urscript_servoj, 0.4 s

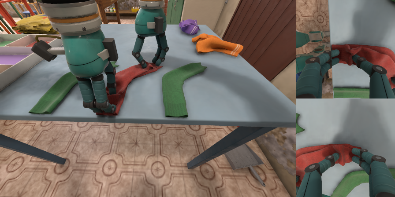R joints 93 23 -91 64 -85 72 -61, 523 -8 22, 0 0 -100, 50 -87 0, 30, tips 0 -24 145, 12 23 147, -12 23 147. L joints 112 41 -120 116 -90 45 90, 357 93 22, 0 0 -100, 100 -3 0, 31, tips 0 25 145, 12 -23 147, -12 -23 147. Torso joints 483. Base. Head 0 49. Camera 186 0 215, 66 0 -75, 0 -100 0
servoj([1.6256, 0.4052, -1.5928, 1.1183, -1.4782, 1.2514, -1.0610]) # right
rq_move(194) # right
set_thumb([0.000, -0.024, 0.145]) # right
set_index([0.012, 0.023, 0.147]) # right
set_middle([-0.012, 0.023, 0.147]) # right
servoj([1.9493, 0.7111, -2.1011, 2.0291, -1.5655, 0.7895, 1.5740]) # left
rq_move(193) # left
set_thumb([0.000, 0.025, 0.145]) # left
set_index([0.012, -0.023, 0.147]) # left
set_middle([-0.012, -0.023, 0.147]) # left
set_torso([0.483])
set_base([0.000, 0.000, 0.0000])
set_head([-0.0017, 0.8517])

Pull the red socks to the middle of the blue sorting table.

servoj([1.6303, 0.4133, -1.5905, 1.1273, -1.4758, 1.2559, -1.0604]) # right
rq_move(187) # right
set_thumb([0.000, -0.026, 0.145]) # right
set_index([0.012, 0.025, 0.147]) # right
set_middle([-0.012, 0.025, 0.147]) # right
servoj([1.9565, 0.7190, -2.0988, 2.0396, -1.5616, 0.7935, 1.5748]) # left
rq_move(187) # left
set_thumb([0.000, 0.026, 0.145]) # left
set_index([0.012, -0.025, 0.146]) # left
set_middle([-0.012, -0.025, 0.147]) # left
